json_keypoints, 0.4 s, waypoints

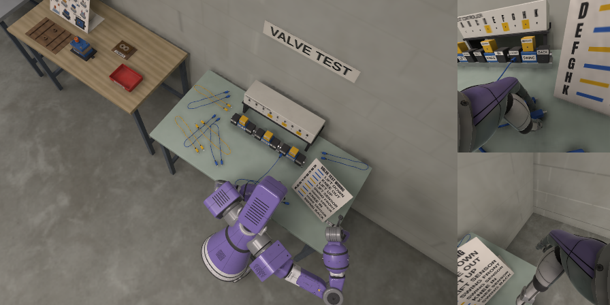R 418 -279 384, 27 46 -84, 39 -85 -34, 71, tips 16 -12 123, 15 105 124, 6 44 75, -10 40 66. L 457 102 15, 31 -31 -90, -70 -71 0, 14, tips 15 -27 125, 15 -68 126, 7 -43 74, -10 -40 66. Base. Camera -297 -197 2198, 27 30 -91, 78 -63 2
{"right": {"points": [385.3, -334.5, 484.9, 399.7, -240.1, 399.1, 435.7, -318.1, 368.0], "thumb": [15.7, -12.0, 123.0], "index": [15.2, 105.0, 123.9], "middle": [5.8, 43.8, 74.5], "ring": [-9.9, 40.5, 66.1]}, "left": {"points": [419.2, 139.0, 123.0, 445.1, 89.5, 15.5, 468.8, 113.7, 15.4], "thumb": [14.8, -26.6, 124.7], "index": [14.9, -67.7, 125.7], "middle": [6.6, -43.5, 74.4], "ring": [-9.8, -40.3, 66.3]}, "base": [0.0, 0.0, 0.000]}

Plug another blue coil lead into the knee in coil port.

{"right": {"points": [385.3, -334.8, 484.9, 399.2, -240.8, 398.8, 435.4, -317.6, 368.1], "thumb": [15.6, -12.3, 123.5], "index": [15.1, 105.9, 123.9], "middle": [5.8, 43.7, 74.4], "ring": [-10.4, 40.1, 67.3]}, "left": {"points": [418.7, 139.5, 122.2, 445.4, 90.8, 14.7, 467.5, 113.4, 14.6], "thumb": [15.3, -27.7, 124.7], "index": [14.9, -64.6, 125.7], "middle": [6.6, -43.9, 73.1], "ring": [-9.6, -40.8, 65.0]}, "base": [0.2, 0.3, 0.000]}
